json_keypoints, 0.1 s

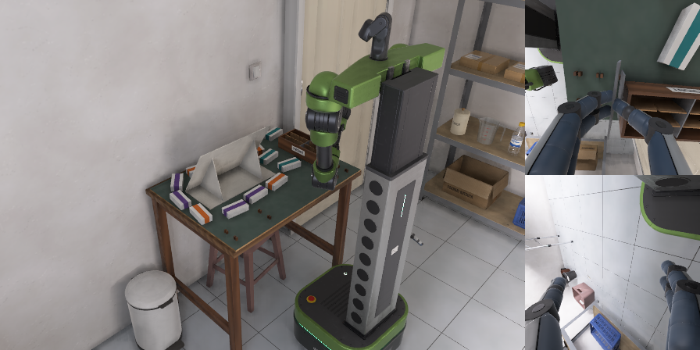R -99 -267 542, -63 -17 -75, 73 18 -66, 126, tips 0 -75 146, 12 74 147, -12 74 147. L 372 -153 943, 1 -3 -100, 100 4 1, 0, tips 0 8 144, 12 -6 147, -12 -6 146. Base. Camera -975 1472 2168, 62 -56 -55, -67 -74 0
{"right": {"points": [-22.5, -246.7, 632.4, -152.2, -280.1, 589.9, -45.1, -253.9, 493.9], "thumb": [0.0, -74.9, 145.6], "index": [11.5, 73.7, 146.7], "middle": [-11.5, 73.7, 146.7]}, "left": {"points": [370.2, -149.4, 1062.4, 381.8, -152.6, 942.6, 361.9, -153.3, 942.4], "thumb": [0.0, 7.6, 143.9], "index": [11.5, -5.7, 146.5], "middle": [-11.5, -6.5, 145.9]}, "base": [0.0, 0.0, 0.000]}

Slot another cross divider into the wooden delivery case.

{"right": {"points": [-22.3, -246.6, 632.4, -152.0, -280.1, 589.9, -45.0, -253.9, 493.9], "thumb": [0.0, -74.8, 145.6], "index": [11.5, 73.6, 146.8], "middle": [-11.5, 73.6, 146.8]}, "left": {"points": [439.2, -163.0, 1085.8, 444.3, -156.3, 965.7, 424.3, -156.5, 966.5], "thumb": [0.0, -15.4, 130.9], "index": [11.5, 15.2, 135.9], "middle": [-11.5, 11.7, 136.9]}}
